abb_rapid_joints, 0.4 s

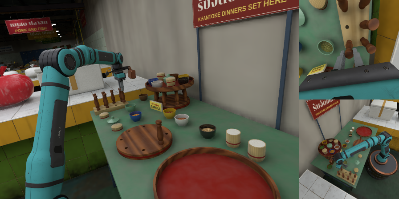R joints -46 24 76 0 80 46, 641 597 145, 0 0 -100, 0 100 0, 25. Base. Camera 233 -664 465, 42 85 -31, 87 -48 -13
MoveAbsJ [-45.8,23.8,76.4,0.0,79.7,45.7], vmax, fine, tool0;
g_MoveTo 24.5;
Set_base [0.0,0.0,0.0];

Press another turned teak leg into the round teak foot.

MoveAbsJ [-43.8,18.5,79.6,0.0,81.7,43.6], vmax, fine, tool0;
g_MoveTo 0.2;
Set_base [0.0,-0.1,0.0];
